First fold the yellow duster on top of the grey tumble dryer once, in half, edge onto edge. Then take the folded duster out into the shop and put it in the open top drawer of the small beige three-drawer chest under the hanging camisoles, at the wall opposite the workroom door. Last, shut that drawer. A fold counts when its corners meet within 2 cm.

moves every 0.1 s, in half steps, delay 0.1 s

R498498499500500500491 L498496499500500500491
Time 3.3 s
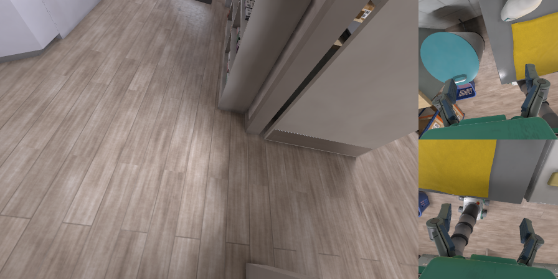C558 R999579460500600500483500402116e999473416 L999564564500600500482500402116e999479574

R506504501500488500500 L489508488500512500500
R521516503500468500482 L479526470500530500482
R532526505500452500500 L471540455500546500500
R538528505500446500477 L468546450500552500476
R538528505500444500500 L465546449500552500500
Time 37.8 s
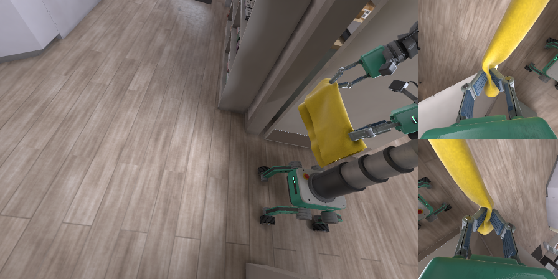C558 R623580367453588505437463568007e693471404 L617581316454588505575537555008e687469277

B543501499
B547501499
B551501500
B554500500
B557500500
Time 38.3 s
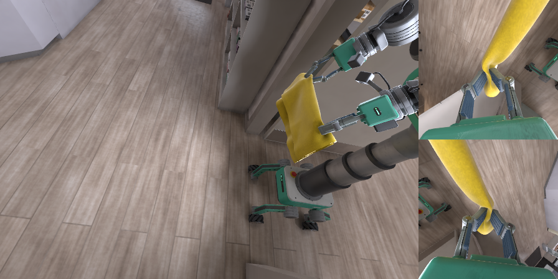C558 R599580369453588505437463568007e671471406 L594581318454588505575537555008e664469279

B560501500
B564501500
B566501499
B569501499
B571501500
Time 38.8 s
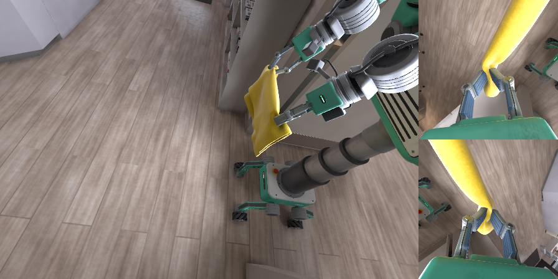C558 R567581373453588505437463569007e639471409 L561581321454588505575537554008e633469282

B573501500
B574500499
B576501499
B577501500
B578501500
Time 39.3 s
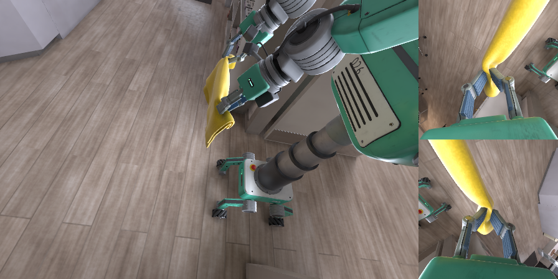C558 R524580377453588505437463569007e593471413 L519581326454588505576537554008e587469286

B578501500
B579501499
B579501499
B579501500
B579501500
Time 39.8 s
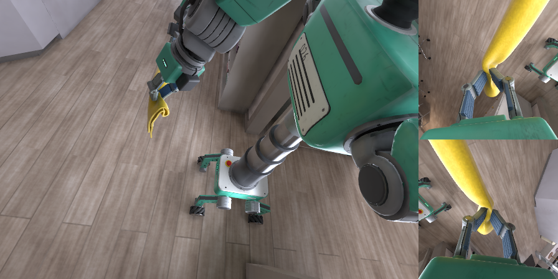C558 R488580380453588505438463569007e561471417 L482581329454588505576537554008e554469290

B578501500
B577501499
B575501499
B574500500
B572500500
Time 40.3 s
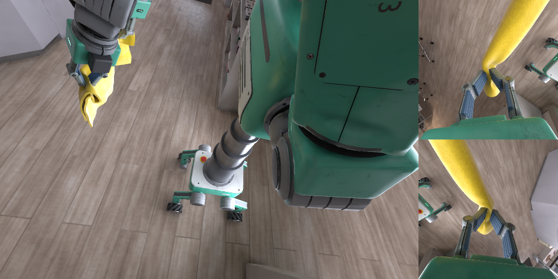C558 R444580385453588505438463569007e513471421 L438581333454588505576537554008e506469294

B570501500
B568501499
B565501499
B563501500
B559501500
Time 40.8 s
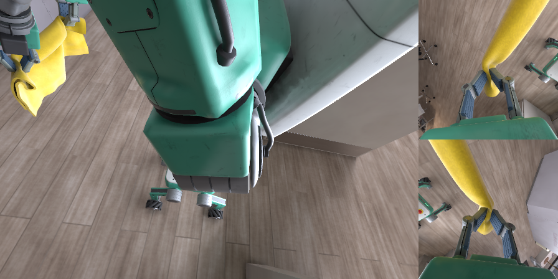C558 R413581388453588505438463569007e485471424 L407581337454589505576537554008e478469297

B556500500
B553500500
B550501500
B545501499
B541501499
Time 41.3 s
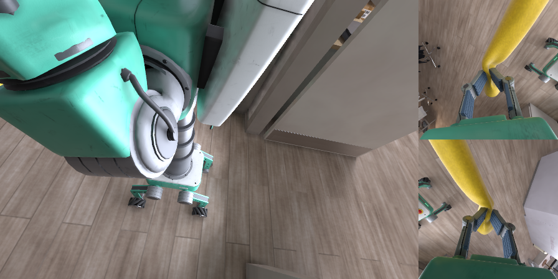C558 R382581391453588505438463569007e452471427 L377581340454589505576537554008e445469300

B537500500
B533500500
B529500500
B525500500
B520500500
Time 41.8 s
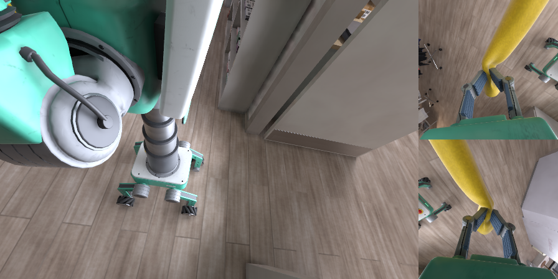C558 R367581393453588505438463569007e438471429 L361581342454588505576537554008e431469302

B515500500
B510501500
B506501500
hold
B504500500
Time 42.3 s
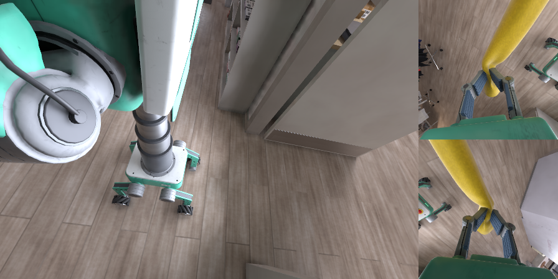C558 R361580393453588505438463569007e431471429 L355581342454588505576537554008e423469302

B508500500
B513500500
B517500500
B522500500
B526500500
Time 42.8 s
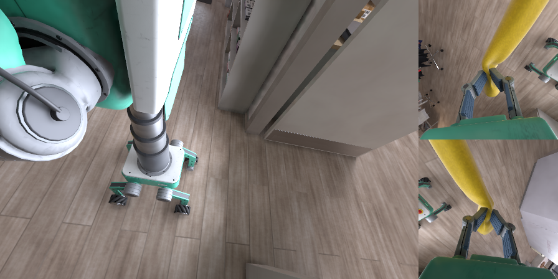C558 R354580394453588505438463569007e423471430 L348581343454588505576537554008e416469303

B531500500
B535500500
B539501499
B543501499
B547501500
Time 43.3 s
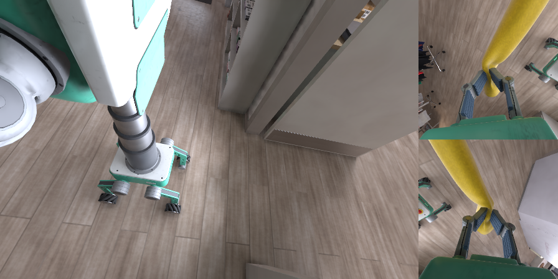C558 R336580396453588505438463569007e405471432 L330581345454588505576537554008e397469305

B551500500
B555500500
B558500500
B561501500
B564501500
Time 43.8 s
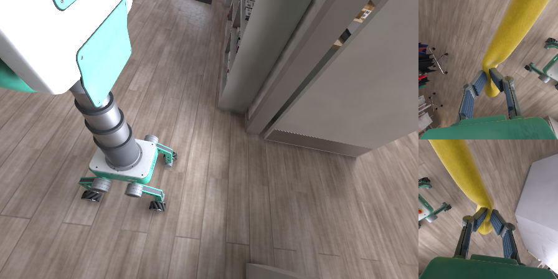C558 R310580399453588505438463569007e383471435 L304581348454588505576537554008e375469308

B566501500
B568501499
B571501499
B573501500
B575501500
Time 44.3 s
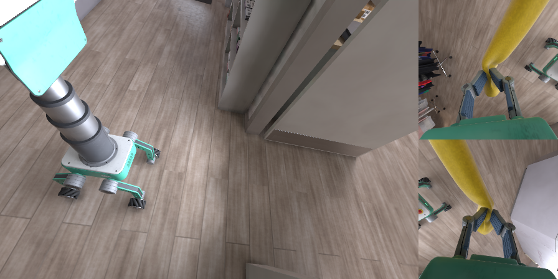C558 R275580402453588505438463569007e348471438 L269581351454588505576537554008e341469311

B576501500
B578501500
B578501500
B579501499
B579500499
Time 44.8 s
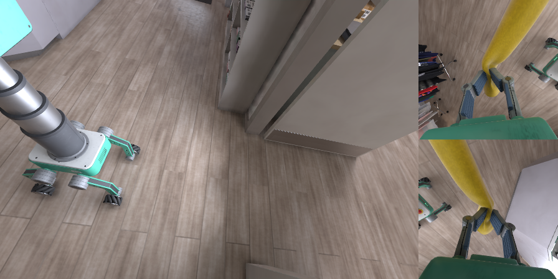C558 R235581406453588505438463569007e309471442 L229581355454588505576537554008e301469315

B580501500
B579501500
B579501500
B578501500
B577501500
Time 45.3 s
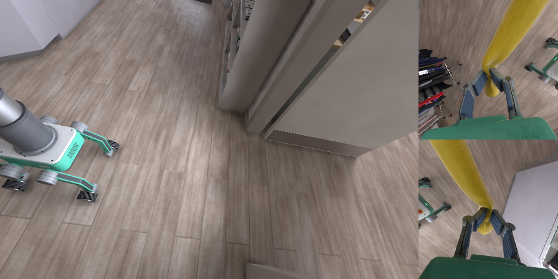C558 R190580411453588506438463569007e260471447 L184581360454588505576537553008e252469320

B576501499
B574500499
B572501500
B570501500
B568501500
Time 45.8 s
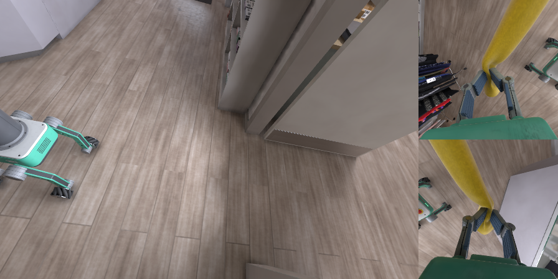C558 R156581415453588506438463569007e229471451 L150581364454588505576537553008e221469324

B565500500
B562501500
B559501499
B557501499
B553500500
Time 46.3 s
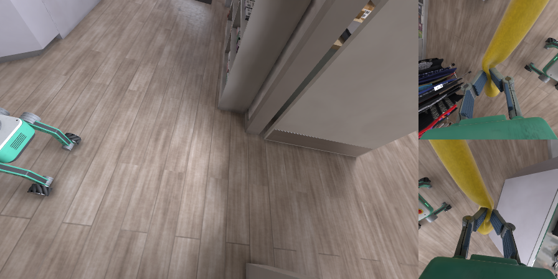C558 R123580419453588506438463569007e196471454 L117581368454588505576537553008e188469327

B549500500
B546501500
B542501500
B538501500
B533500500
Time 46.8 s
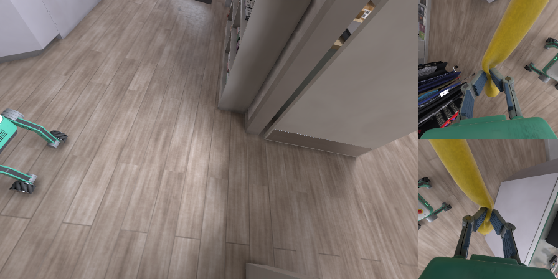C558 R099581421453588506438463569007e171471457 L093581370454589505576537553008e163469330

B529500500
B524500500
B520500500
B516500500
B511500500
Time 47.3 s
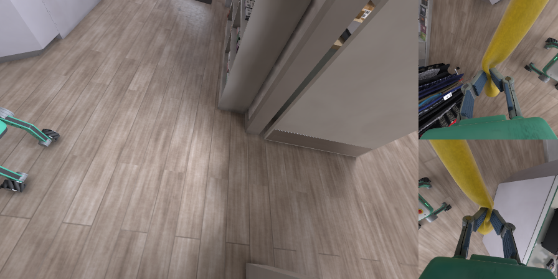C558 R085581423453588506438463569007e155471459 L079581372454589505576537553008e147469332

B506500500
hold
hold
hold
hold
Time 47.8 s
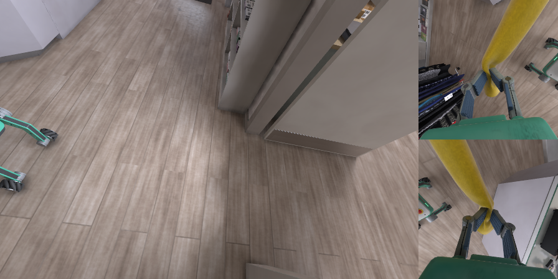C558 R084580423453588506438463569007e154471459 L078580372454588505576537553008e145469332

hold
hold
hold
hold
hold
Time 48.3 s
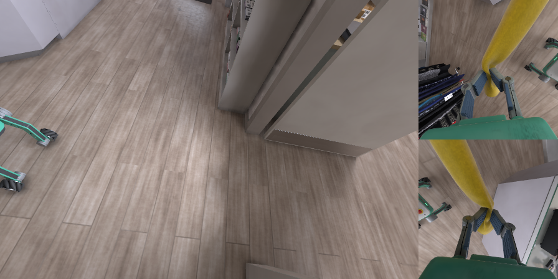C558 R084580423453588506438463569007e153471459 L078581372454588505576537553008e145469332

B502500500
B505501500
B510502500
B516504500
B521505501
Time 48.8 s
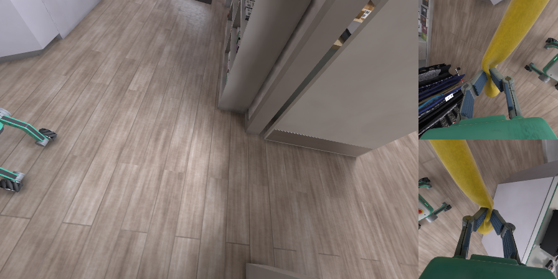C558 R080580423453588506438463569007e150471459 L074580372453588505576537553008e141469332

B526506501
B531507500
B535508500
B540509501
B544509501
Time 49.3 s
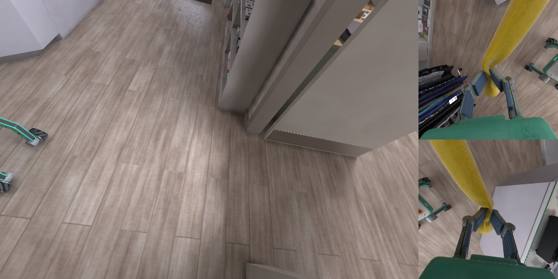C558 R063580421453588505438463569007e133471457 L057580370454588505576537553008e125469330

B548510501
B552512501
B556513501
B559513501
B562514501
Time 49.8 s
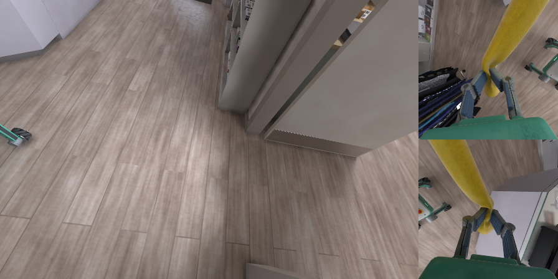C558 R038580418453588505438463569007e111471454 L032581367454588505576537554008e103469327

B566515501
B568515501
B570515502
B571516502
B573517501
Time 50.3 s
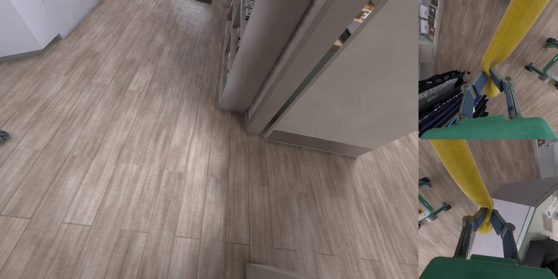C558 R002580414453588505438463569007e076471451 L000581363454588505576537554008e069469324

B575517501
B576517501
B577517502
B576517502
B577517501
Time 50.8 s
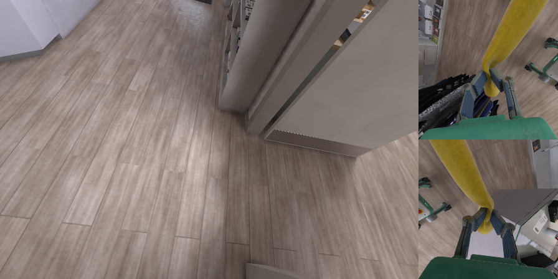C558 R000580408453588505437463568007e027471445 L000581357454588505575537554008e021469318

B576517501
B576517501
B574516502
B573516502
B570516501
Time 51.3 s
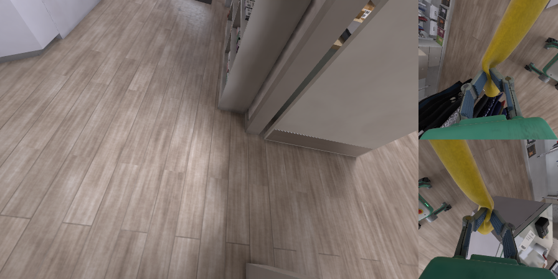C558 R000580403453588505437463568007e000471441 L000581352454588504575537555008e000469314

B569516501
B567515501
B564514501
B560513501
B557513501
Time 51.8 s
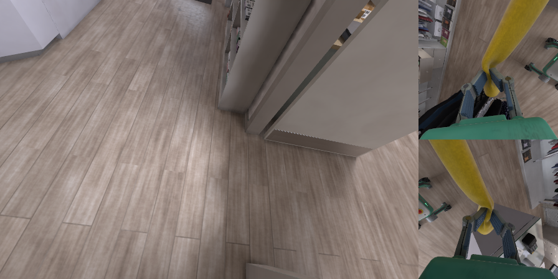C558 R000581398453588505437463568007e000471436 L000581347454589504575537555008e000469308

B554512501
B550511501
B545510501
B541509501
B537508501
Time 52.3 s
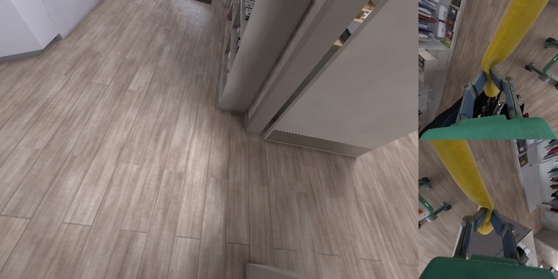C558 R000581394453588504436463568007e000471432 L000581343454589504575537555008e000469305

B533507501
B527507500
B523506500
B518504500
B513502501
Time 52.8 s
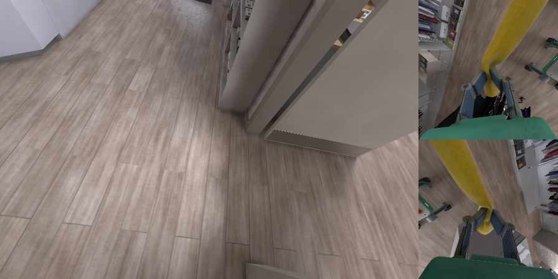C558 R000580392453588504436463568007e000471430 L000581341454589504575537555008e000469303

B507501500
B503501500
B504500502
B509499505
B516498508
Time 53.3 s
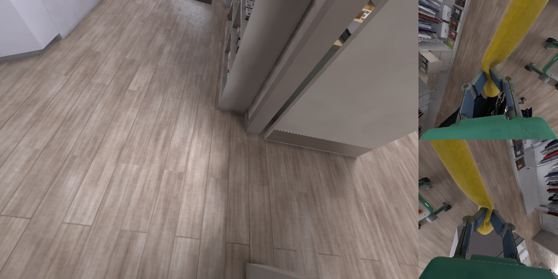C558 R000580392453588504436463567007e000471430 L000580340453588504574537556008e000469303

B523497511
B529496514
B535496517
B541495520
B547495523
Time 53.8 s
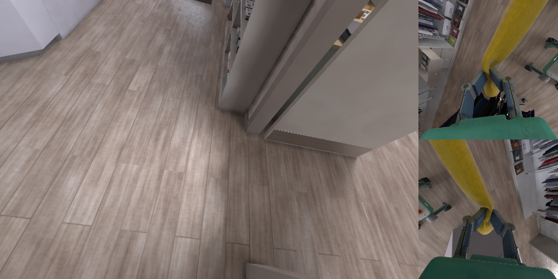C558 R000580389453588501433463564007e000471430 L000580337453588501571537560008e000469303

B551494525
B556494527
B560493529
B564493531
R502498500500498500500 L502498500500498500500 B567493533
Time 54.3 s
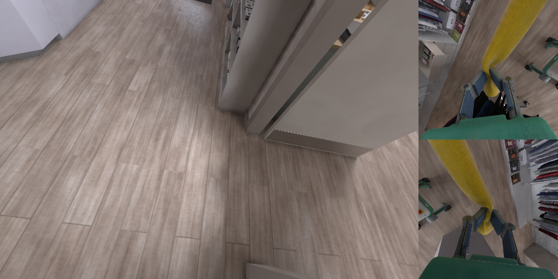C558 R000580382453588497427463558007e000471429 L000581330454588497566537565008e000469303

B570493534
B573493535
B575492536
B576492537
B576492538
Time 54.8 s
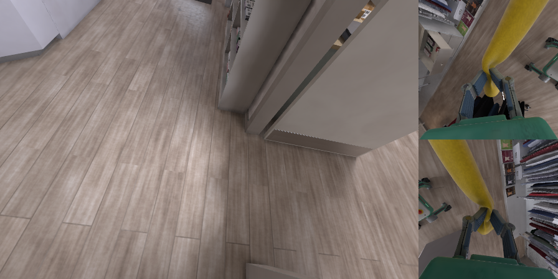C558 R000581365454588491420463547007e000471421 L000581315455589490556537574008e000469298

L503496497 B577493538
B577493537
B575493536
B574492536
B572492535
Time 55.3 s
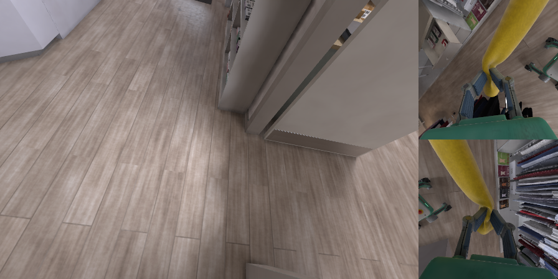C558 R000581346456588485415463537007e000471410 L000581297456589485547537581008e000469290

B569493534
B566493532
B562493530
B559494529
B554495527
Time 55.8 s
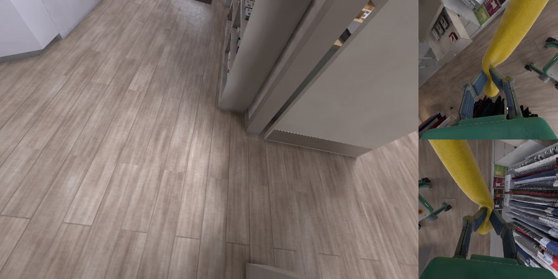C558 R000581322458588479411463526007e000471389 L000581276458589479536537586008e000469278

B549495524
B544495521
B539495519
R504496501 B533496516
B527496513
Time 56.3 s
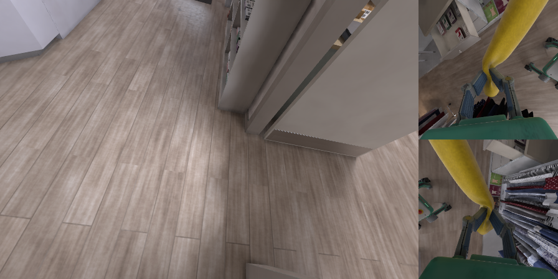C558 R000581307459588477409463519007e000471378 L000581262460589477530537588008e000469270

B520497510
B514498507
B507500504
hold
hold
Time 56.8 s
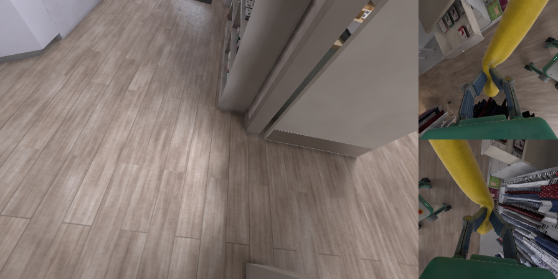C558 R000581300460588475409463517007e000471372 L000581256461589475527537589008e000469266

hold
hold
hold
hold
hold
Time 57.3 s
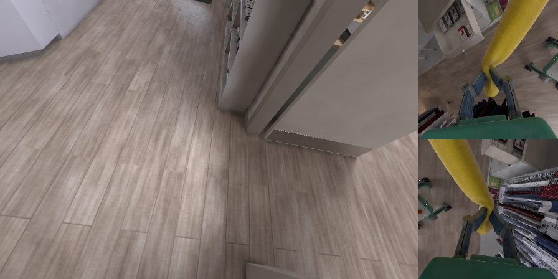C558 R000581300460588475409463517007e000471371 L000581256461589476527537589008e000469266

hold
B502501500
B507504499
B514507497
B522511496
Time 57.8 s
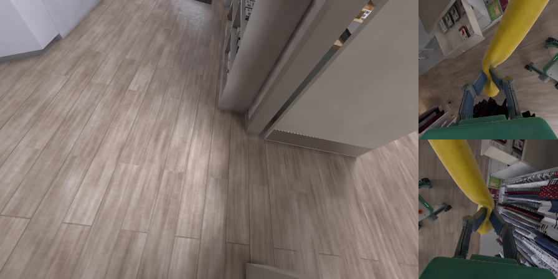C558 R000580300460588475409463517007e000471370 L000580256460588475527537589008e000469265

B528514495
B535518493
B540520492
B546523491
B551525491
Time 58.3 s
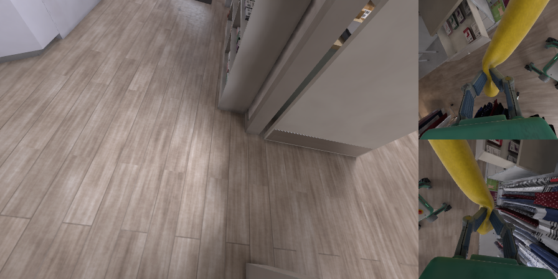C558 R000580286459588476409463519007e000471357 L000580241460589476529537588008e000469251

B556528490
B559529489
B562531488
B565532488
B566533487
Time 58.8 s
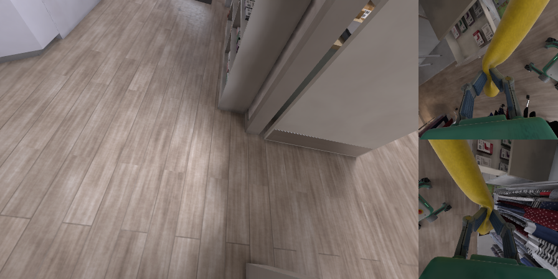C558 R000580260458588478410463523007e000471328 L000581214459589478533537587008e000469218

B568534487
B568534487
B567533488
B566532488
B564532488
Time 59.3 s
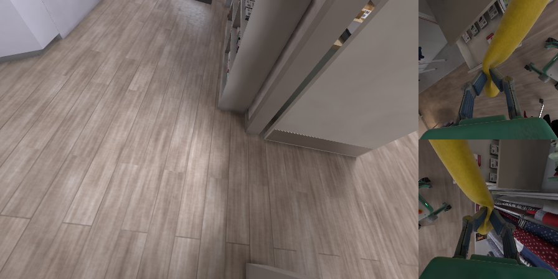C558 R000580233457588480411463527007e000471301 L000581187458589480537537585008e000469188

B561530488
B558529489
B554527490
B549525491
R503496503498502500500 B544522492
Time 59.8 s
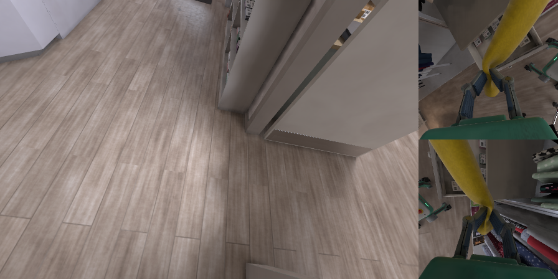C558 R000581214457588482412463530007e000471282 L000581167457589482540537584008e000469168

B539519493
B532516494
B526513495
B519510496
B513506497
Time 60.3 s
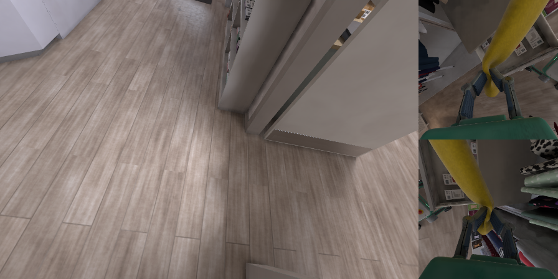C558 R000581202456588483413463532007e000471268 L000581154457589483542536583008e000469152

hold
hold
hold
hold
hold
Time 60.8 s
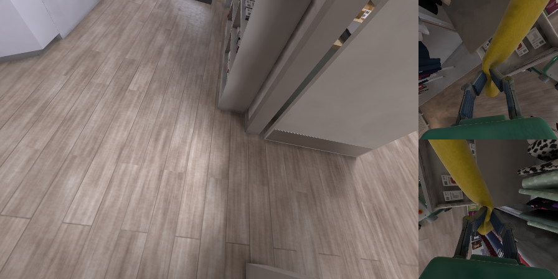C558 R000580201456588482413463533007e000471266 L000580153457588483542537583008e000469150

L502498500500502500500
hold
hold
hold
L502498500
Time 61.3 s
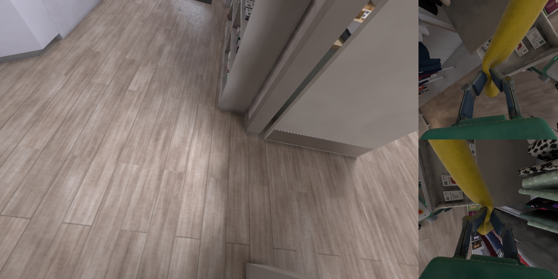C558 R000580201456588482413463533007e000471265 L000580153457588483542537583008e000469149

hold
hold
hold
hold
hold
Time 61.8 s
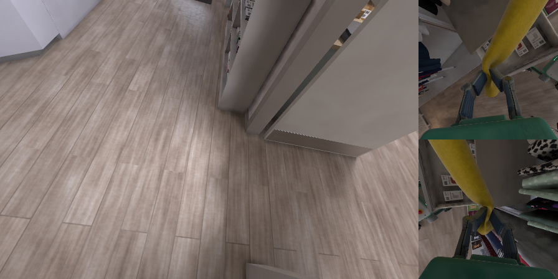C558 R000580201456588482413463533007e000471265 L000581153457588483542537583008e000469149

hold
hold
hold
hold
hold
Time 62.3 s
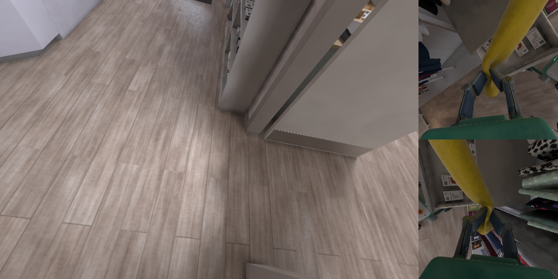C558 R000580201456588483413463533007e000471265 L000581153457588483542537583008e000469149

hold
hold
hold
hold
hold
hold
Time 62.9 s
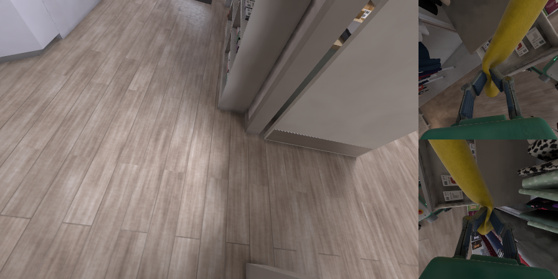C558 R000580201456588483413463533007e000471265 L000581153457588483542537583008e000469149

hold
R504514493502500500500 L494514491498512499500
R505534485506500499500 L485534481495522497500
R503552477508500498500 L477552471493530496500
R502558475508500500500 L472558468493536496500
